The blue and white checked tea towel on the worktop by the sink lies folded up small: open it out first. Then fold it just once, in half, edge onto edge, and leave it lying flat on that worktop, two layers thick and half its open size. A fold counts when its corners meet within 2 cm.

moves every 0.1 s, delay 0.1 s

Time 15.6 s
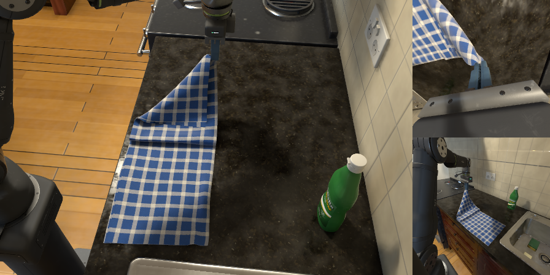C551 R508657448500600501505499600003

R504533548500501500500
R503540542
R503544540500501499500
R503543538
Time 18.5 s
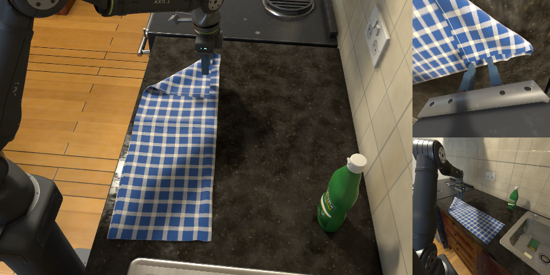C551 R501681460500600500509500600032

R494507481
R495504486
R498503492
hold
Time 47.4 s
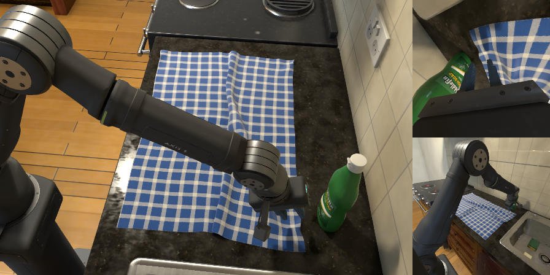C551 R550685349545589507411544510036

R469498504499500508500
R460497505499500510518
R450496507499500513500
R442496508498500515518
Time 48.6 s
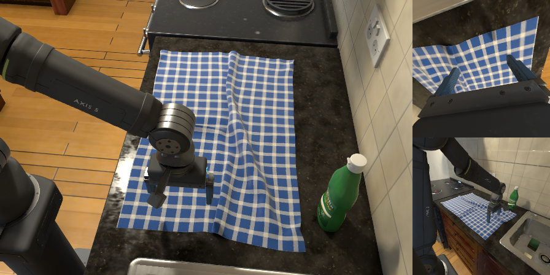C551 R488682355502600500400502509110

R483506502500500501500
R487504502
R492503501
hold
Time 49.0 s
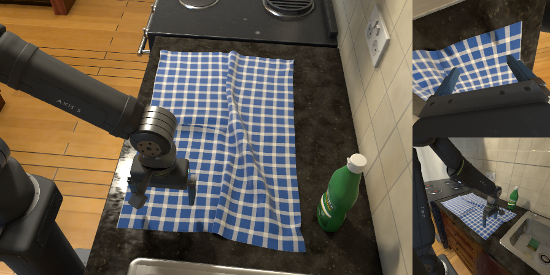C551 R480685356500600500400500509110

hold
hold
R497509498
R495518496
R495519496
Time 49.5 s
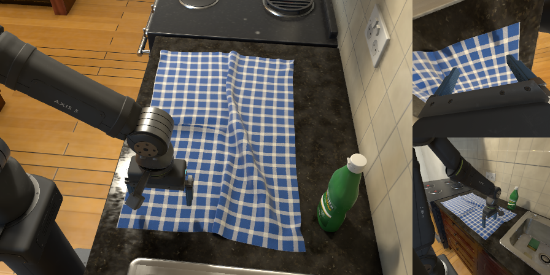C551 R479687356500600500400500508110

R495515497
R497512498
R499510499
R499508500
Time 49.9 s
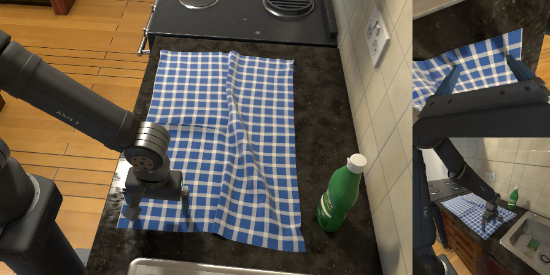C551 R477694354500600500400500509110

R499506500
R495503497
R490502494
R486502491
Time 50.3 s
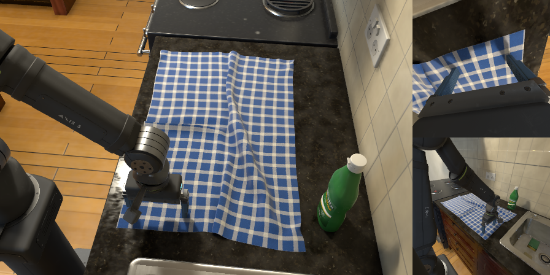C551 R476696354500600500400500508110

R484502490
R484502491
R487502493
R492502495
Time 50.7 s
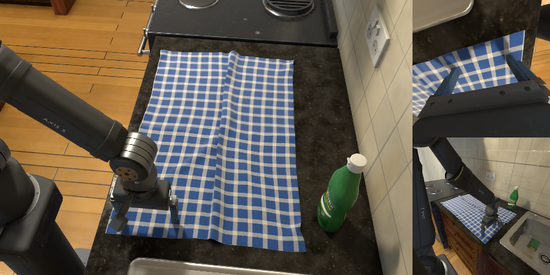C551 R470696350500600500400500509110

hold
hold
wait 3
R500493500
R501484499
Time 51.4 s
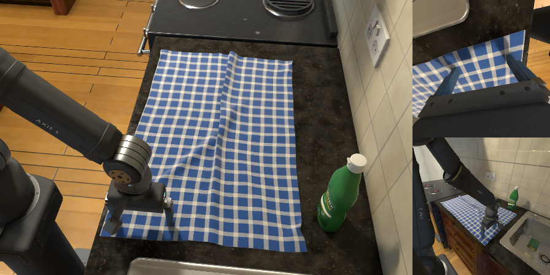C551 R468696349500600500400500509110

R504478499
R510477498500500500494
R521475497501500500500
R534475494502500500477
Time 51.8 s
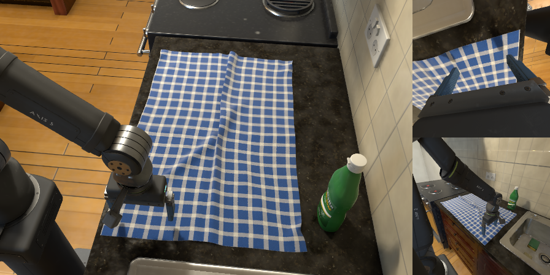C551 R470688349500600500400500509110

R549482492503500500500
R561491490504500500477
R565497489505500499500
R565498489505500499483
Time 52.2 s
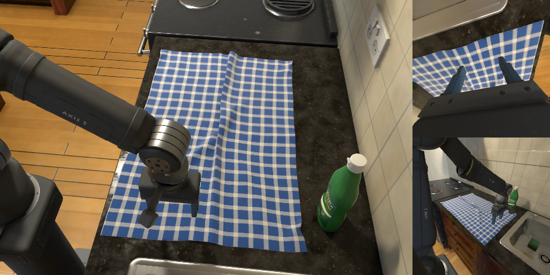C551 R490680346500600504400499509070

R566498489505500499500
R567498489505500499483
R567499488505500499500
R563501489505500499500
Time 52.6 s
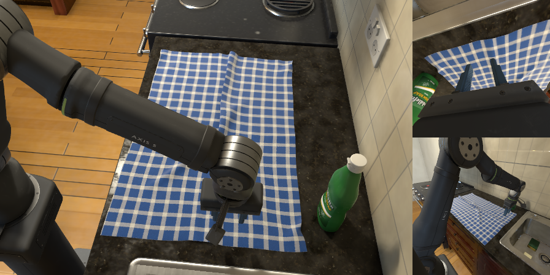C551 R519679342500599512400499508035

R558506490
R547509492502500499500
R538511494
R528509495
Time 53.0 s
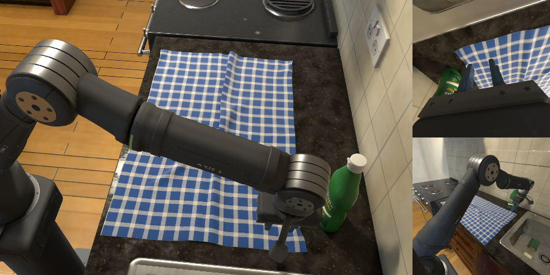C551 R543681338500599517400499508035

R520507497
R516506497
R509503499
hold
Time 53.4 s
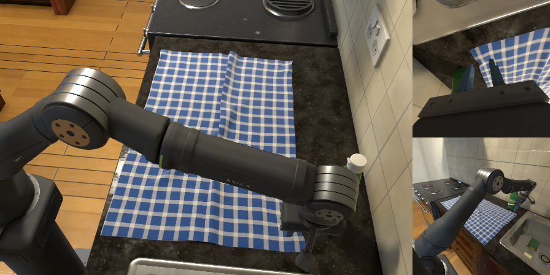C551 R553684337501598517400499508035

hold
hold
R489499503500503499504
R477498507499506500515
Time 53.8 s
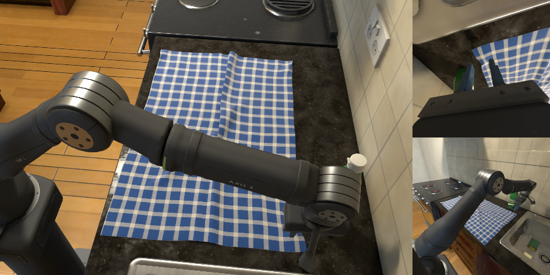C551 R554684337501598517400499508035

R466495513499509500500
R465497522499513500529
R473495541499520500500
R487497559498526501516
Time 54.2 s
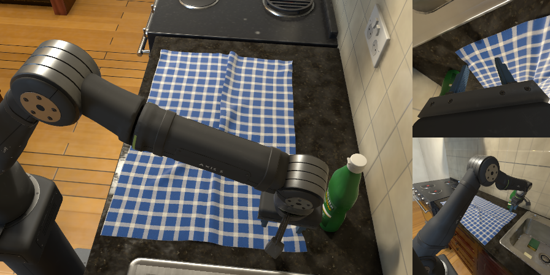C551 R541683342504599516402500522068

R496497567498528501500
R501498566499528500509
R506499565500529499500
R510501568501530499505
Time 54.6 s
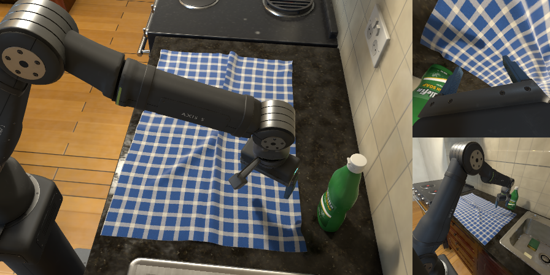C551 R538682369509599511419501558093

R513502566501529498500
R516504565501529497505
R516504564502529497500
R516504565502529497505
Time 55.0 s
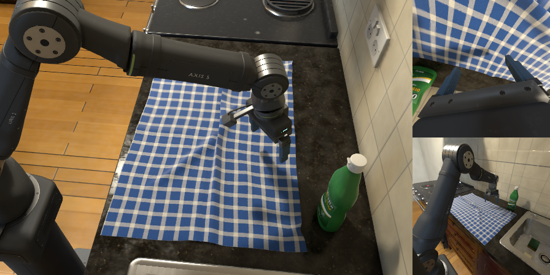C551 R542683398516599506452503588103

R516504565502530497500
R517505564502529497500
R516509557502522498500
R514514550501515498500
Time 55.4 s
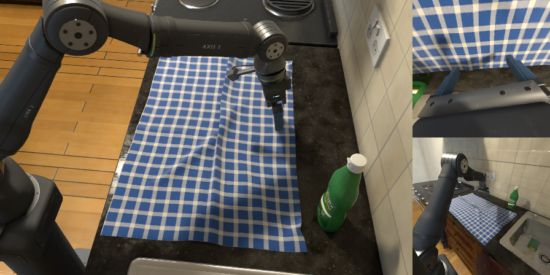C551 R549684426521598500494501600109

R512516536501508499500
R509516525
R506515515
R503513510
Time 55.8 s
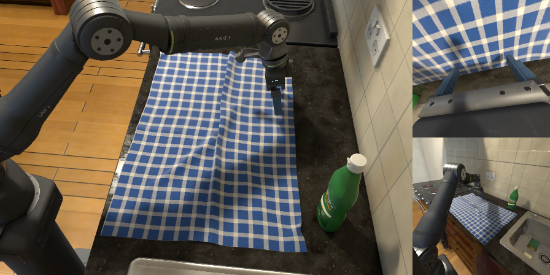C551 R554691443522598498509500600108

R502510504
R502508502
R504505500
R508502500
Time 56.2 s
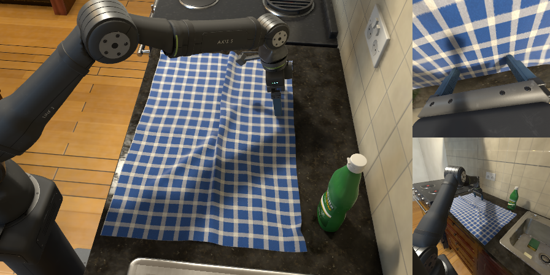C551 R555696446522598498509500600108

R511502500
R513502501
R512502501
R510502500
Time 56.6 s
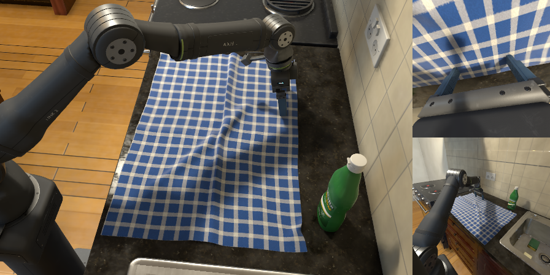C551 R559696447522598498509500600109

R506502500
R503502500
hold
hold
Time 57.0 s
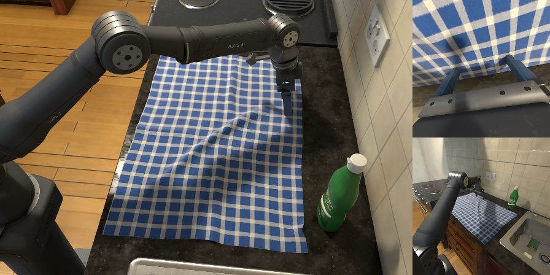C551 R562696447522598498509500600109

hold
R501493499
R500485498500500500493
R495482492500500499494
R490484485500499499481
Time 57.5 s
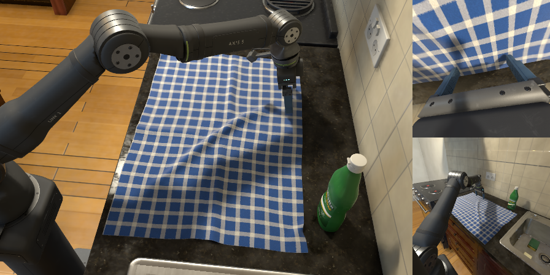C551 R561692446522598498509500600108

R486483475500498500500
R483483467500495501478
R480485455500487501500
R480491447499479502473
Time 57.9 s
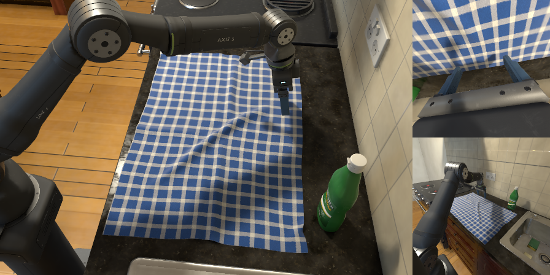C551 R555685434523597500502500600086

R480495441499474502500
R480497439499471502490
R480497440499471502500
R480498439499471503490
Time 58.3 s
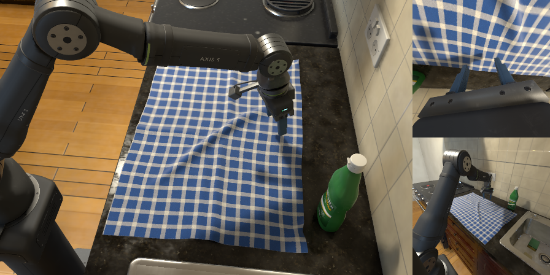C551 R547683408519598507463501593059

R480498440499471503500
R480498438499470502493
R485498440500471501500
R488500437501471501496
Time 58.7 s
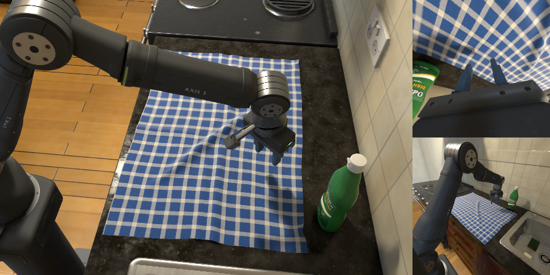C551 R539682382512598513427500568042

R493501437501471500500
R496502437502470499496
R500503438502471498500
R506503442502474498500
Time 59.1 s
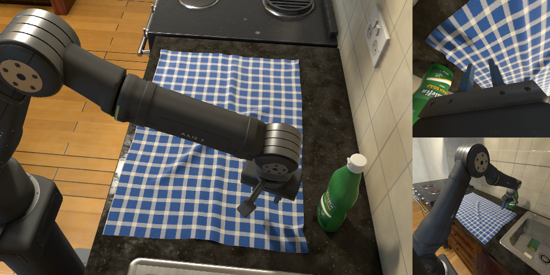C551 R537682354505598520405499531034

R518505457501482499500
R530507473501491500500
R531506488500497500500
R526505492
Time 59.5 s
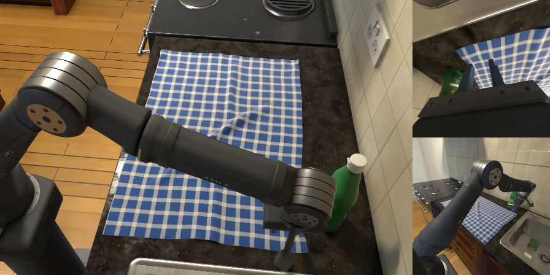C551 R546684338502597523400500509034

R520503496
R514503497
R508501499
hold
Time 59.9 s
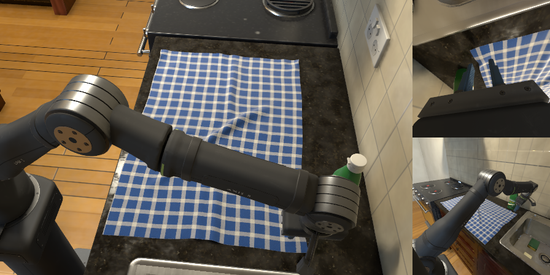C551 R554685336502597522400500508034

hold
R500500500
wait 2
R503512501500498501500
R505522501500497501500
R504523501500497501500
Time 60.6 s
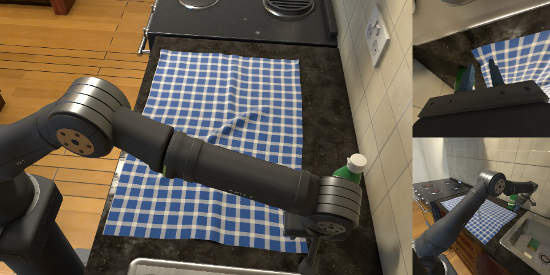C551 R555687336501597522400500507034

R501515501
R501512501
R500509500
R500506500
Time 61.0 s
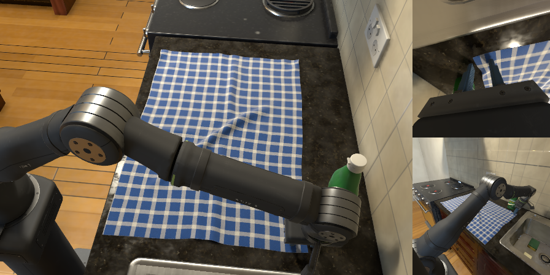C551 R556695337500597522400499505034

hold
R500503500500500500466
hold
hold
hold
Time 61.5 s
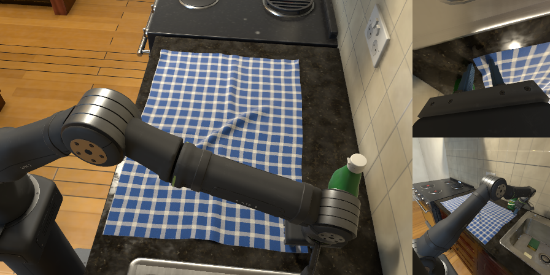C551 R556696337500597522400499505034

hold
hold
R500503500
R499499500
R498495500
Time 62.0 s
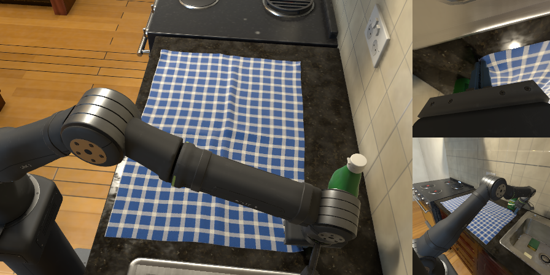C551 R556696337500597522400499505002

R497489500
R496487500
R497490500
hold
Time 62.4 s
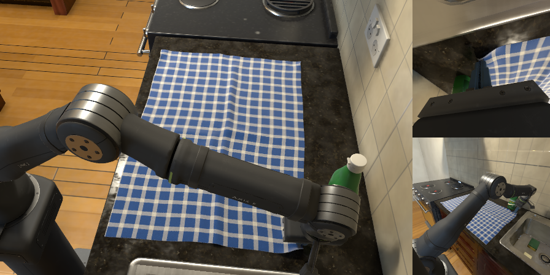C551 R555692337500597522400499505002

hold
hold
hold
R491491503
R482481506499500500500
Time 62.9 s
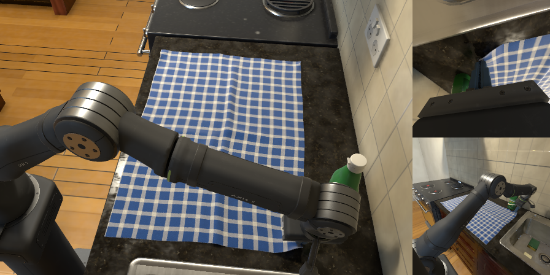C551 R554691337500597522400499505002

R473471509498500500500
R468468511497500500500
R461465512497500500500
R457467511497500501500
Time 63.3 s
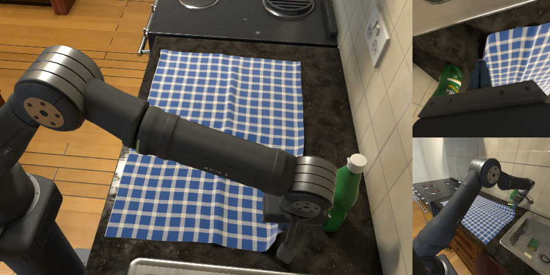C551 R542678341501598519400500505002

R453472509497501501500
R449477508497501501500
R448483507497500501500
R445487506496500501500
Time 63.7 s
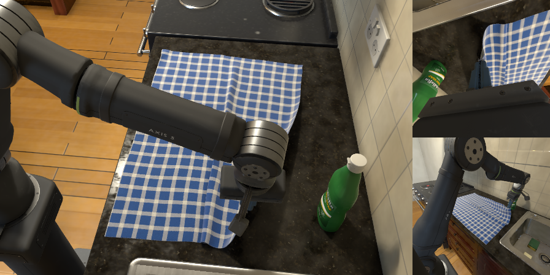C551 R521667344500599515400500506002

R446494503496500501500
R444499502496500501500
R446507501497501501500
R445512500497501500500
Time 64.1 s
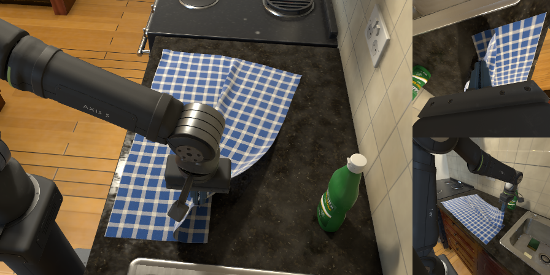C551 R497665345500600509400500507002

R447518498496500500500
R450523497496500501500
R455530496497500501500
R461536495497500501500
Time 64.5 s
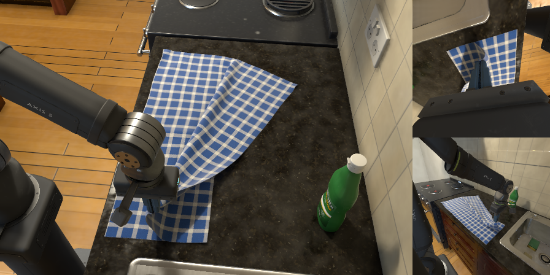C551 R475674344500600504400500508002

R467537495497501500500
R474532495497501500500
R479525496
R483519497
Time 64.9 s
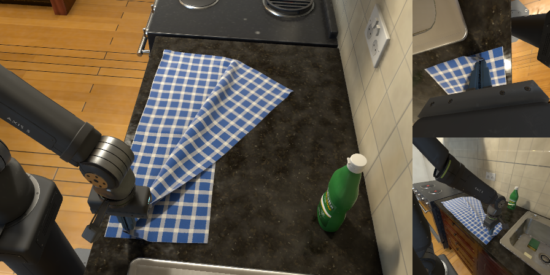C551 R461689341500600500400500509002

R487512497
R490508498
R494504499
hold
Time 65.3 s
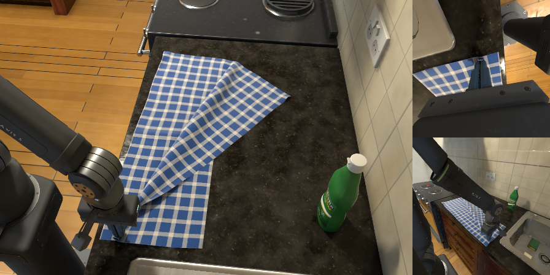C551 R456694340500600500400500509002

hold
R500500500
hold
R499500499
R498500495
R496500492
R496500491
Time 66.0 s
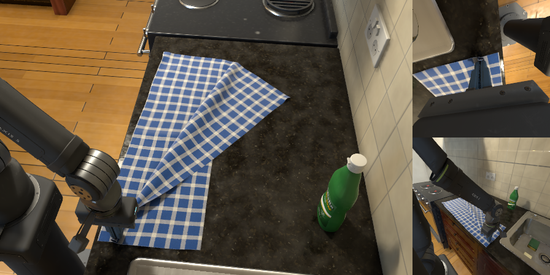C551 R455694339500600500400500509002

R496500492499500500520
R498500495
R499500498
hold
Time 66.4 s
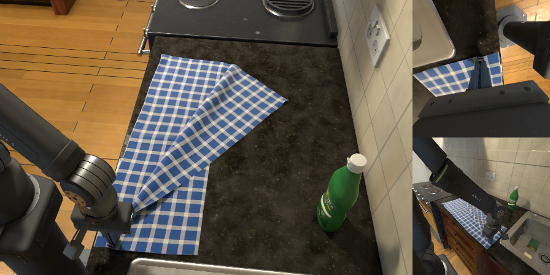C551 R454694336500600500400500509002

hold
hold
hold
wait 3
R497501501
